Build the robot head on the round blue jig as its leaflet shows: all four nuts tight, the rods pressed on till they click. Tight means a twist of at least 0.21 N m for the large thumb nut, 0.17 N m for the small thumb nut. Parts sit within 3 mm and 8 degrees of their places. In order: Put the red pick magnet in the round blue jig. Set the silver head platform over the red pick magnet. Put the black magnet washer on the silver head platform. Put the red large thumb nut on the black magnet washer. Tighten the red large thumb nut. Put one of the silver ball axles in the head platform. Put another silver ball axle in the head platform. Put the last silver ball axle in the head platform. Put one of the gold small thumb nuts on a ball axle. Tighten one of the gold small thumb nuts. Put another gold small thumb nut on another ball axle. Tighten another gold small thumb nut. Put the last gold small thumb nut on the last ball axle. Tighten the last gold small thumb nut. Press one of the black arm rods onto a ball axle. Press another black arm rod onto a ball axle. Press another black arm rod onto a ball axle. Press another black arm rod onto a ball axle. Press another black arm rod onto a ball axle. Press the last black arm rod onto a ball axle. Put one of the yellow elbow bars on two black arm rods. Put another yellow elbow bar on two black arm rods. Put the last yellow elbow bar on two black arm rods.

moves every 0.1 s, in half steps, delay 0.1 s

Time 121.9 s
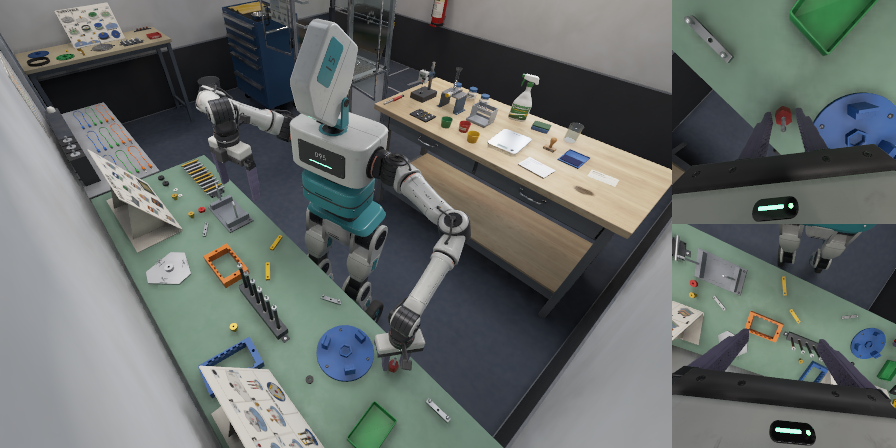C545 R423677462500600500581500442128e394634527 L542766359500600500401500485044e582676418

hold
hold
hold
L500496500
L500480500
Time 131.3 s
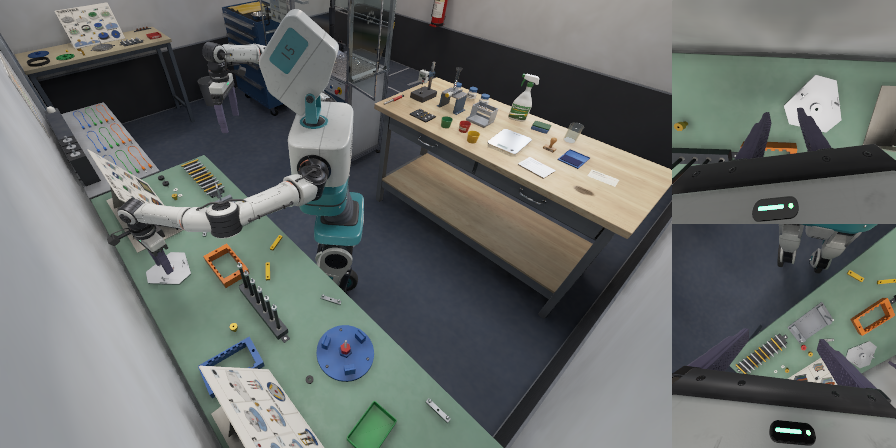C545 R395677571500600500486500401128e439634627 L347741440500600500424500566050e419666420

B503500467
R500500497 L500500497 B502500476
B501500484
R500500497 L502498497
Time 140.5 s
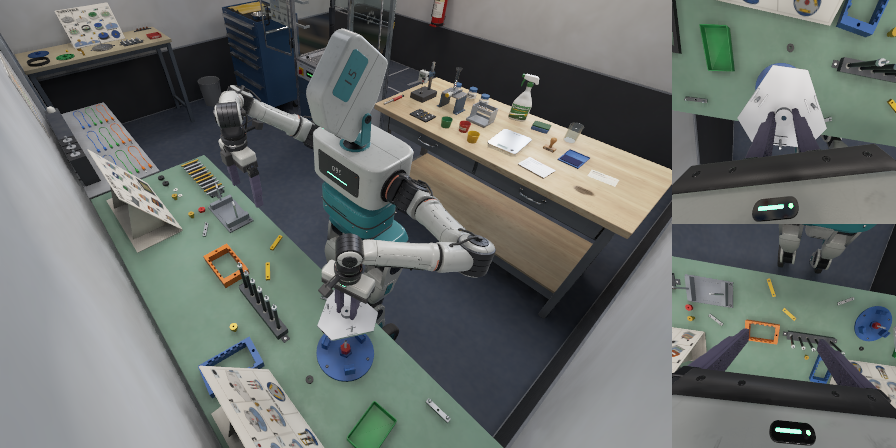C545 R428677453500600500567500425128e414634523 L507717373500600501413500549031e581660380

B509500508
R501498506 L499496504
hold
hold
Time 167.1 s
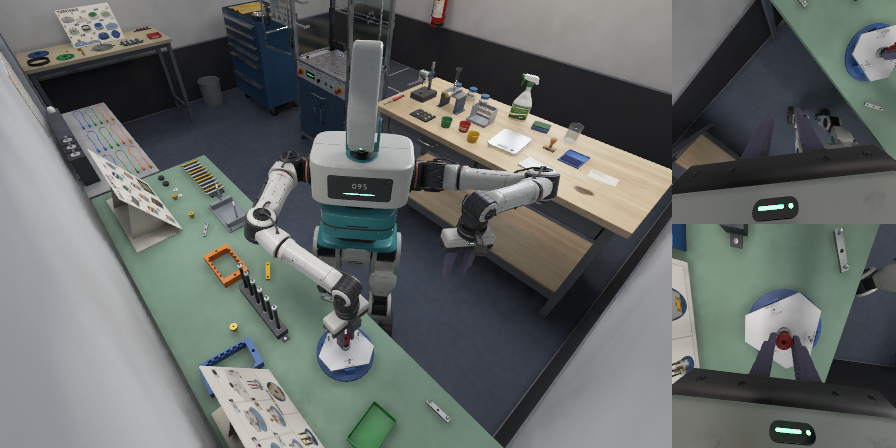C545 R506750372500600500576500565029e447671417 L585707402500600500401500489039e646656443

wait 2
R500508500
R498504499
R500504497
R502504497
R504504501
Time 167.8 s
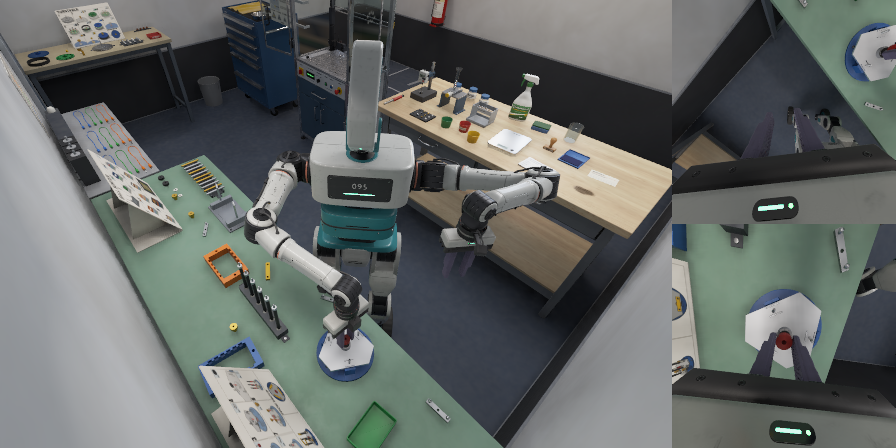C545 R506750371500600500576499565029e447671417 L585707402500600500401500489039e646656443

R503504502
R502504504
hold
R498498503
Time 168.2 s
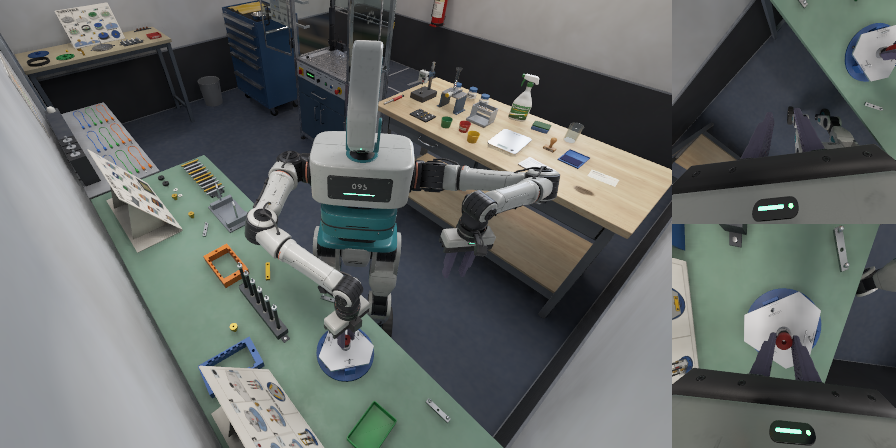C545 R506751372500600500576500565029e447671417 L585707402500600500401500489039e646656443

R496498502
R496500499
hold
R497500498
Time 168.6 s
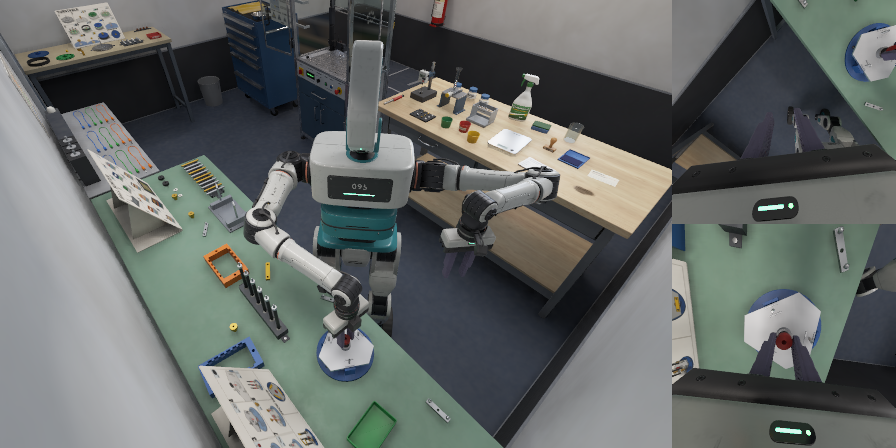C545 R506751372501600500576499565029e446671417 L585707402500600500401500489039e646656443

R500500497
hold
R502500501
R502504501
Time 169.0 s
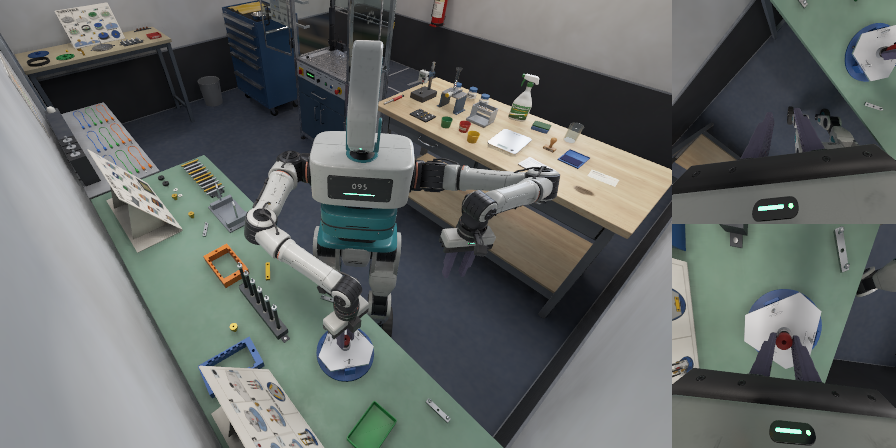C545 R506751372500600500576499565029e447671417 L585707402500600500401500489039e646656443

R500506500
hold
hold
hold
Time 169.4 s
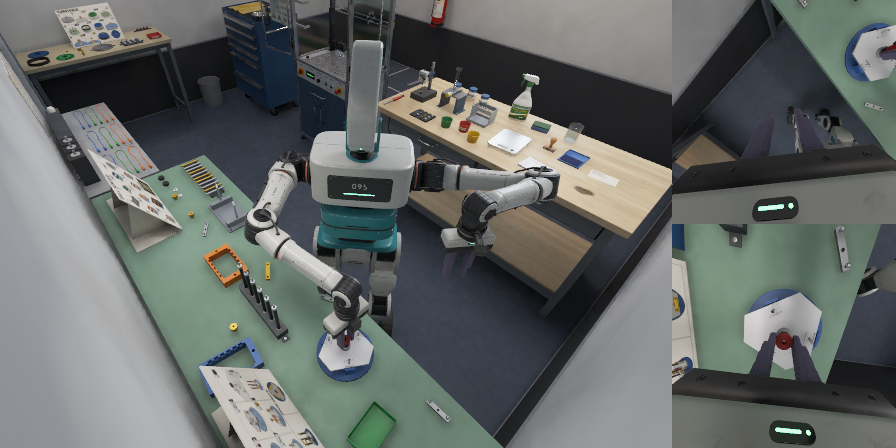C545 R506751372500600500576500565029e447671417 L585707402500600500401500489039e646656443

R500502500
R500504500
R500506500
R502506501500508500500
R500504500500546500500
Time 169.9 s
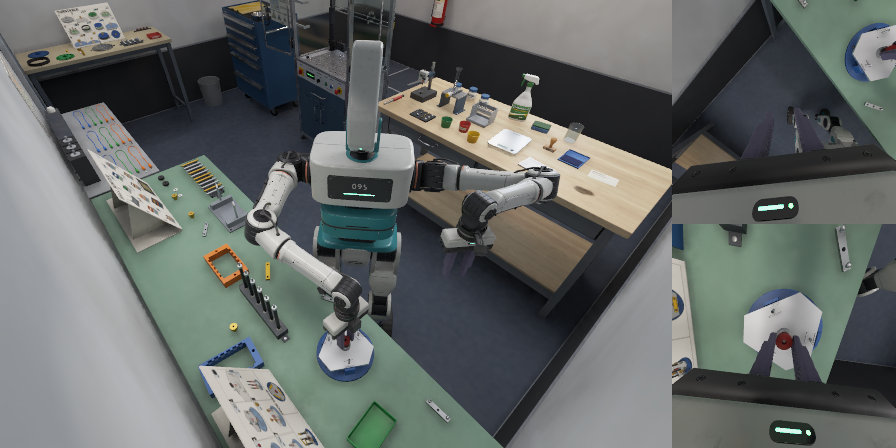C545 R506752372500600500577500564029e447672417 L585707402500600500401500489039e646656443

R499504502502586501500e504488501
R497504500502606501500
R499504502502610501500
R499502502500610500500
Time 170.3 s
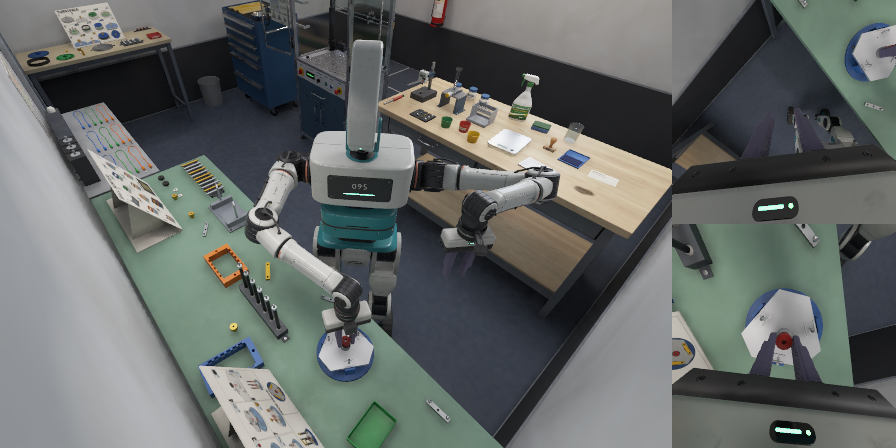C545 R506752372500600500600500506029e448669417 L585707402500600500401500489039e646656443

R499502502500608500500
R499502502500608500500
R499502502500610500500
R500502500500610500500
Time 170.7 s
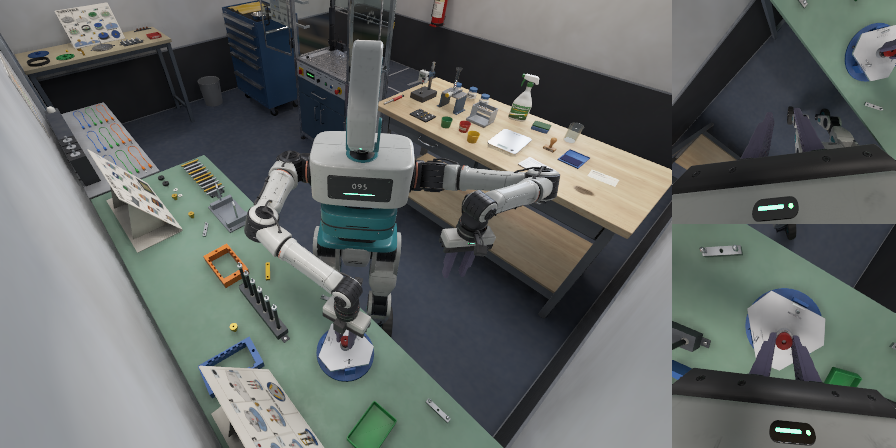C545 R506752372500600500572500431029e448668417 L585707402500600500401500489039e646656443

R500502500502610501500e509486501
R500502500500610500500
R500502500500610500500
R498502499500610500500
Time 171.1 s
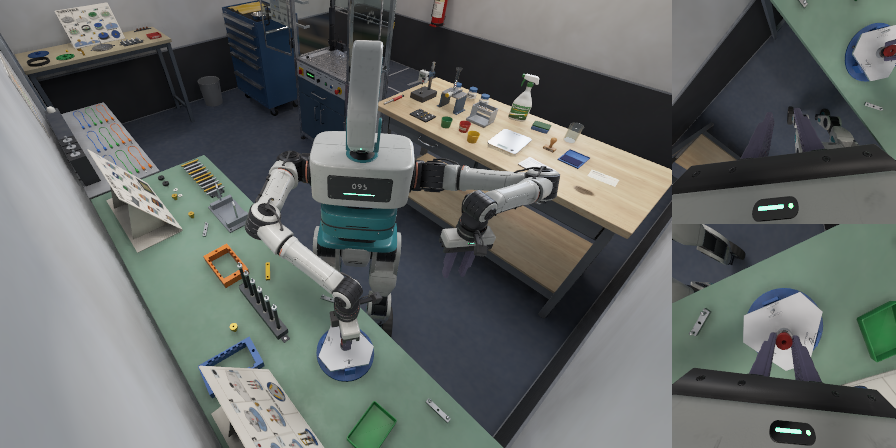C545 R506752372500600500487500401029e449665417 L585707402500600500401500489039e646656443

R498502499500608500500
R500502500500608500500
R500502500500610503500
R498502499500610503500e510484503
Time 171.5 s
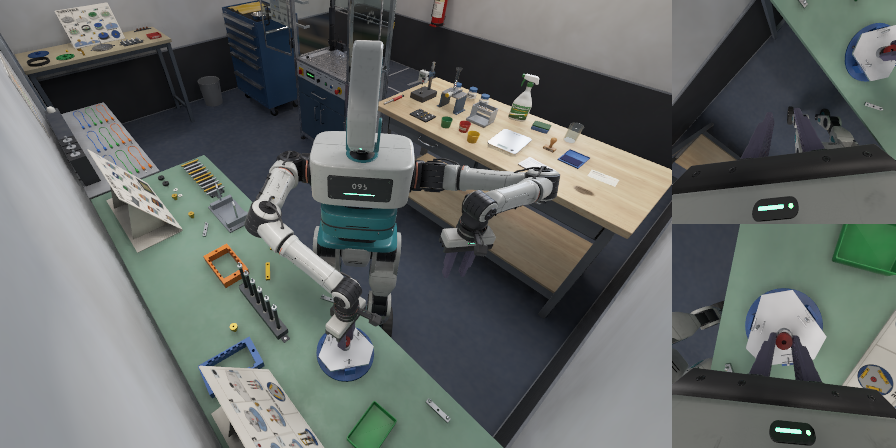C545 R506753372500600500424500434029e450663417 L585707402500600500401500489039e646656443

R497502500500610500500
R497502500500610500500
R498502499500610503500
R498502499500608503500e518480503
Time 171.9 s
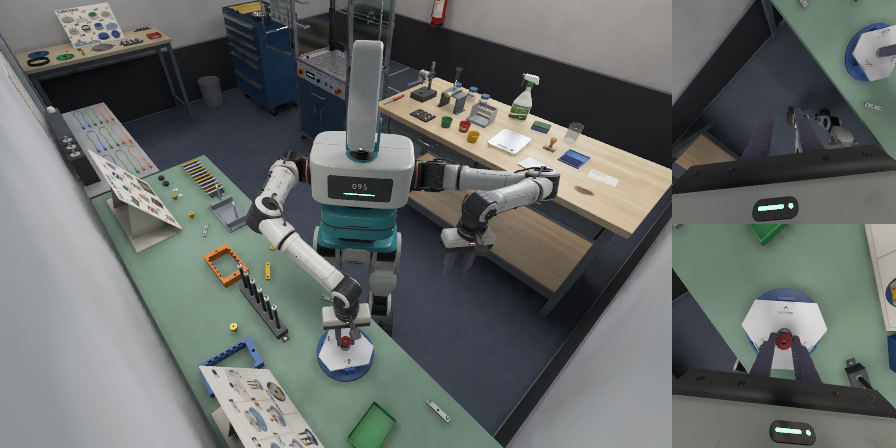C545 R506753372501600500401501512029e451660418 L585707402500600500401500489039e646656443

R497502500500608503500
R497502500502610501500
R497502500502610501500
R497502500500610503500
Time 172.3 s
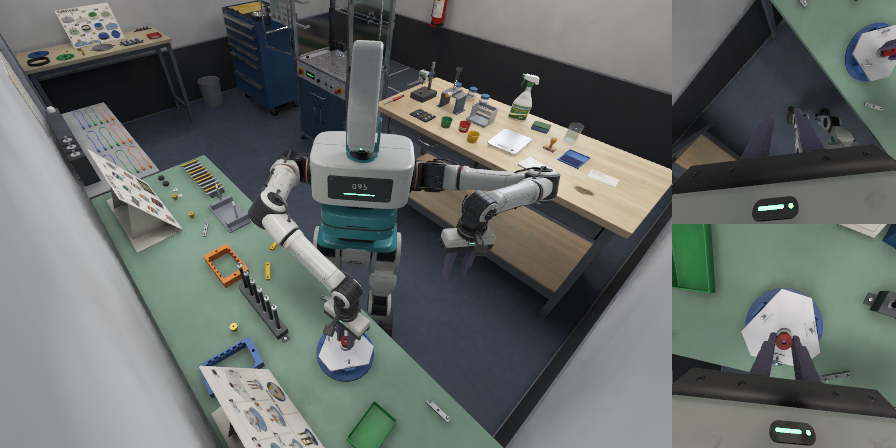C545 R506753372501600500450500587029e454656418 L585707402500600500401500489039e646656443

R497502500500610503500
R497502500502608501500
R497502500502600501500
R497502500500564503500
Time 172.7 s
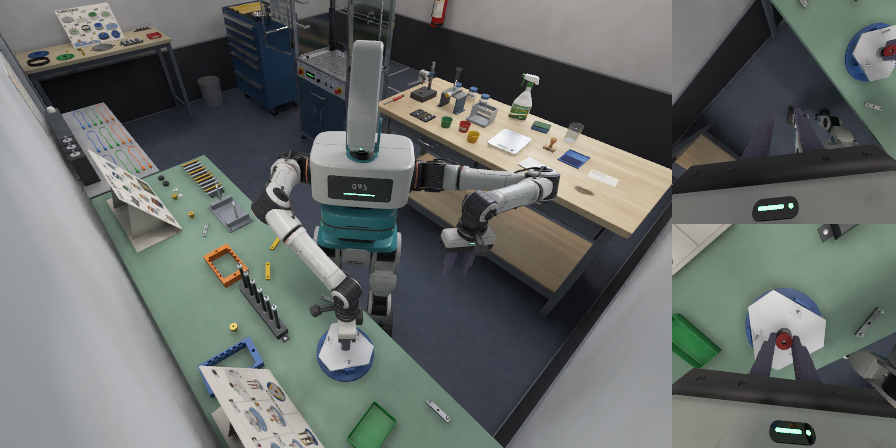C545 R506753372501600500519500598029e457653419 L585707402500600500401500489039e646656443

hold
hold
R497500500502500501500
hold
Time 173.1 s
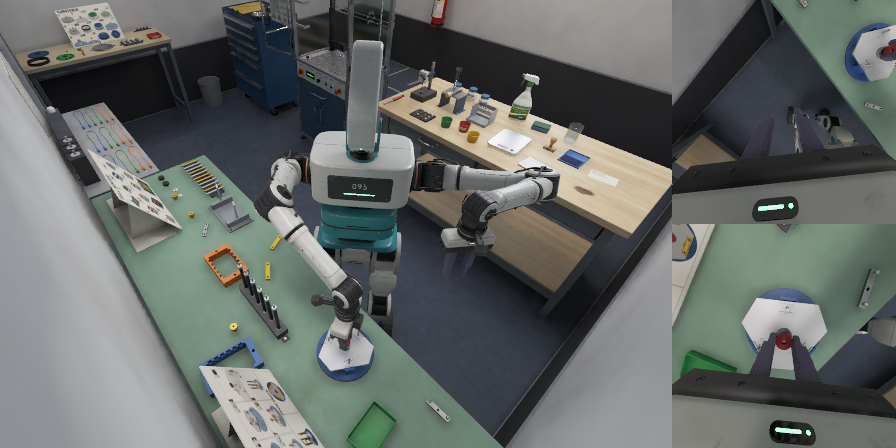C545 R506753372500600500537500593029e458652419 L585707402500600500401500489039e646656443

hold
R497502500499498502514
R497502500500490500509
R497502500502452501500
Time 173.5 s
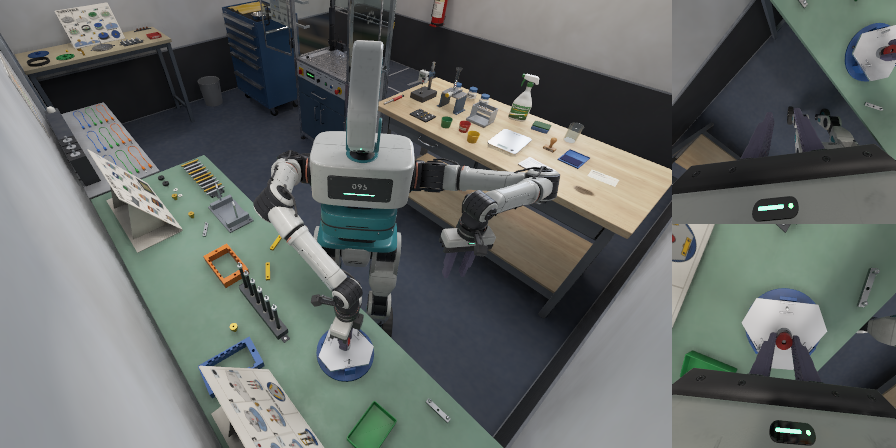C545 R506753372501600500537500593029e457652419 L585707402500600500401500489039e646656443

R500500500502414501500
R500498500500396500500
R500500500498394499500
R502500501500394500500
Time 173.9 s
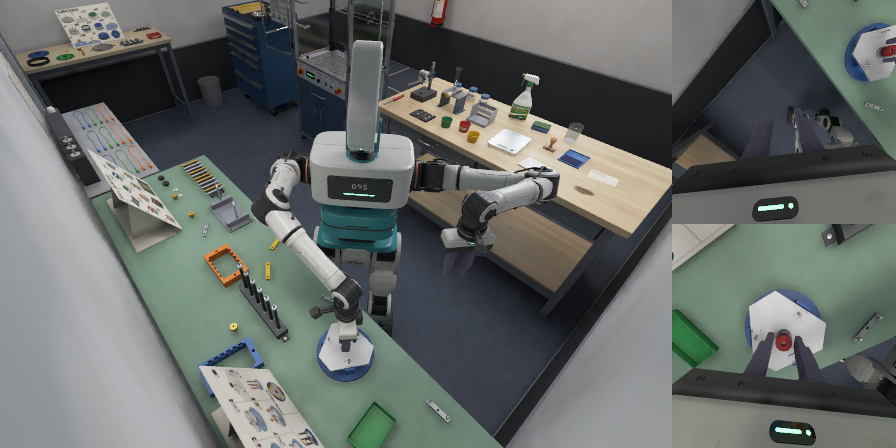C545 R505753372500600500475500597038e454656418 L585707402500600500401500489039e646656443

R500500500500394500500e492512497
R501500498500394500500
R502500501500394500500
R500500500498394499500
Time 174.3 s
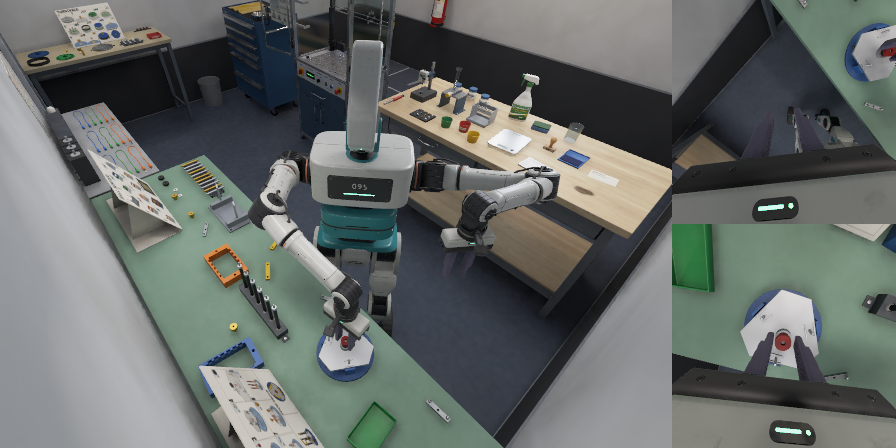C545 R506753372500600501413499549038e453659418 L585707402500600500401500489039e646656443

R498500499500394500500
R500500500500394500500
R500500500501394498500
R500502500501394498500
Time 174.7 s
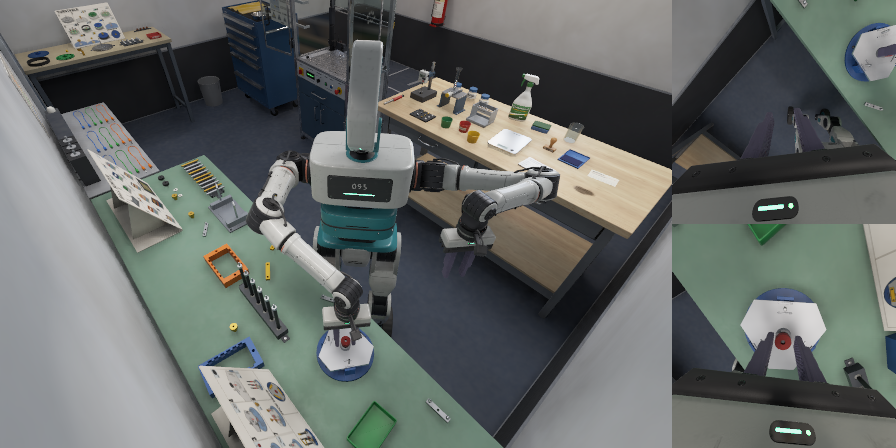C545 R506753372500600500408500461038e450663417 L585707402500600500401500489039e646656443

R498500499500396500500e496508499
R500500500500396500500
R502500501500394500500
R500500500500394500500
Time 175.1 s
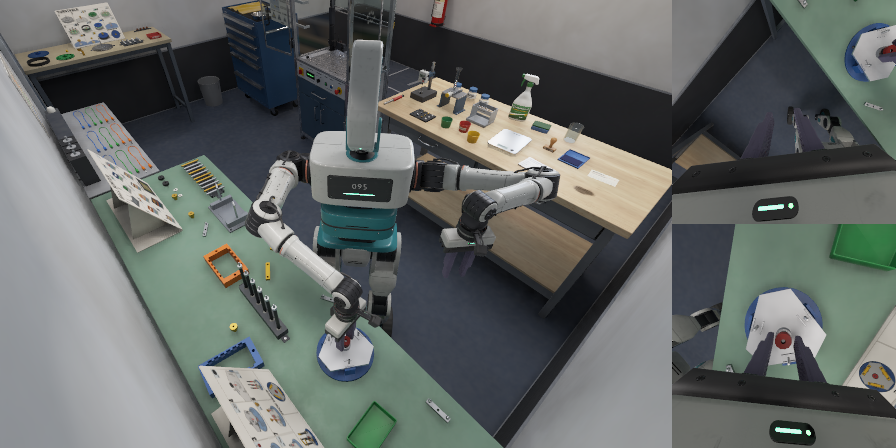C545 R505753372500600500454500411038e449665417 L585707402500600500401500489039e646656443

R500500500500394500500
R500502500501394498500
R500500500501394498500
R500500500500394500500e497506500
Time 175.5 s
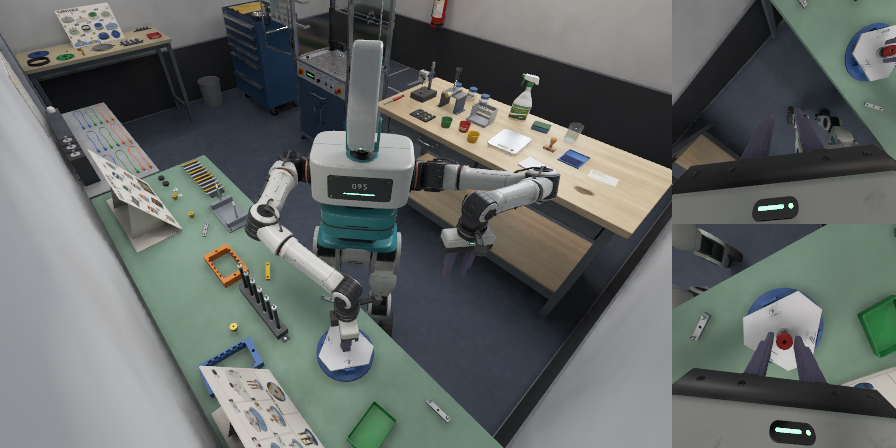C545 R505753372500600500541500409038e448668417 L585707402500600500401500489039e646656443

R500500500500394500500
R500500500500394500500
R500500500500394500500
R500500500500394500500
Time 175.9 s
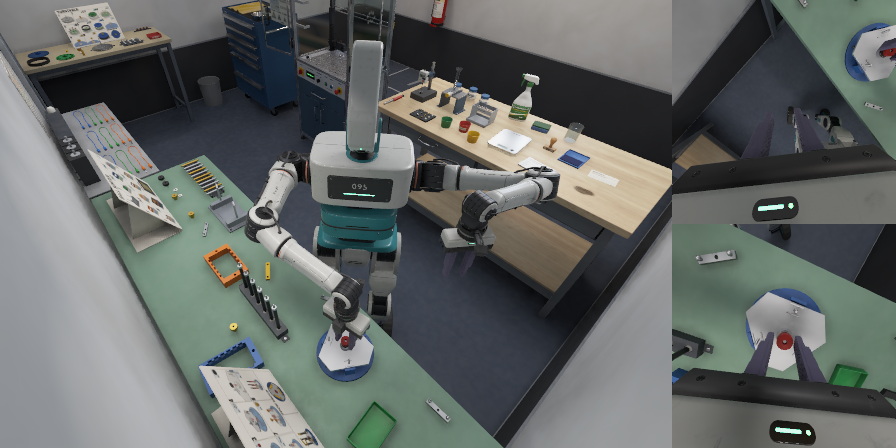C545 R506753372500600500590500457038e447670417 L585707402500600500401500489039e646656443

R500500500500402500462
R500500500500438500500
R500500500500484500500e503494500
R500500500500542500500
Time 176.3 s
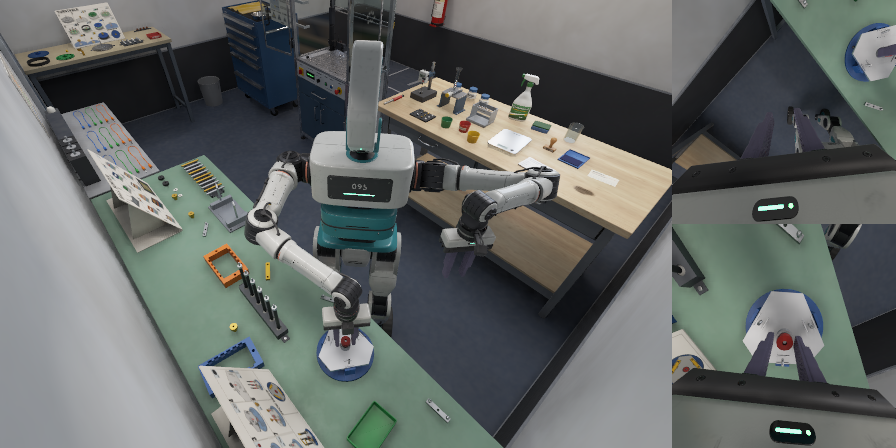C545 R505753372500600500599500513038e447671417 L585707402500600500401500489039e646656443

R501500498500586500500
R500502500500606500500
R498502499500610500500
R498502499500610500500
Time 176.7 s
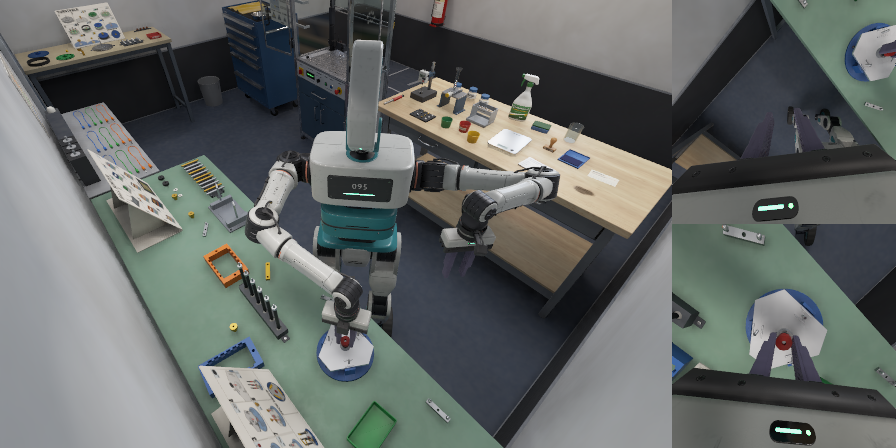C545 R506753372500600500588500452029e448669417 L585707402500600500401500489039e646656443

R498502499500610500500e504484501
R498502499499608502500
R498502499499608502500
R498502499499610502500
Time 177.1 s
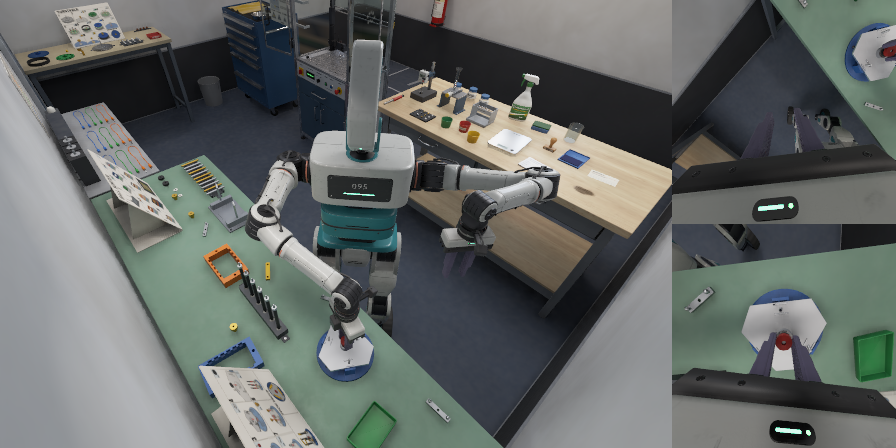C545 R506753372500600501524501403029e449667417 L585707402500600500401500489039e646656443

R497502500499610502500
R497502500499608502500
R496502499499608502500
R496502499499610502500
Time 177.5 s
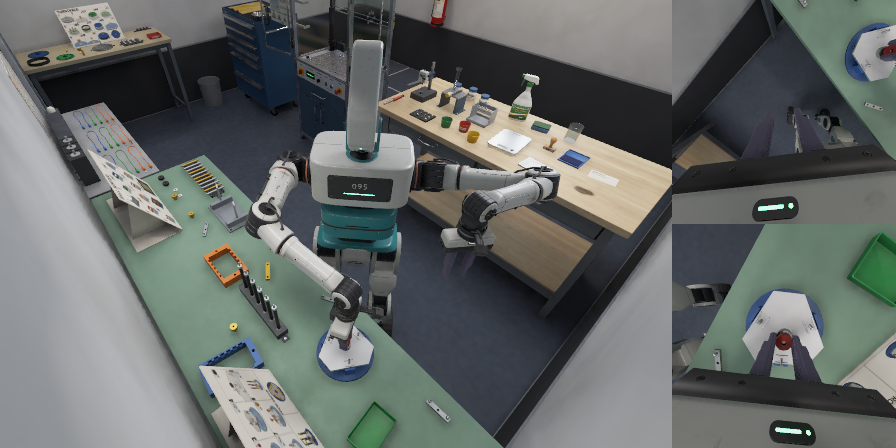C545 R506753372501600501445501417029e449665417 L585707402500600500401500489039e646656443

R497502500500610503500
R497502500500608503500e513480502
R497502500500608503500
R497502500500610503500
